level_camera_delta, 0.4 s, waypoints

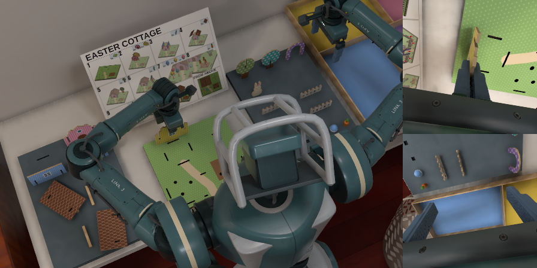R 316 1367 1031, 0 100 0, -41 0 91, 110. L -152 1511 835, 0 100 0, 41 0 -91, 3. Base. Camera 1614, -4 88 47, 100 4 0

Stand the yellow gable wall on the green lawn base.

L501509498500500500497 B500500500
